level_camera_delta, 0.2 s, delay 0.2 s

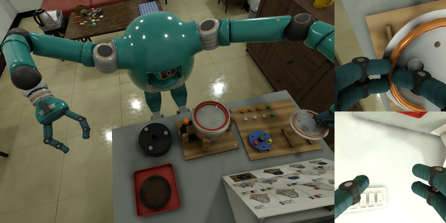R -336 462 205, 53 54 -66, 78 0 62, 50, tips 0 -34 146, 12 33 147, -12 33 147. L 541 657 315, -4 100 1, -99 -4 12, 0, tips 0 9 130, 12 -7 131, -12 -7 131. Base. Camera 784, -9 84 53, 99 11 0

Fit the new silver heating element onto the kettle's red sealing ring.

R500500500500500500499t500500500i500500500m500500500 L460419503500498500500t500479480i500519487m500518486
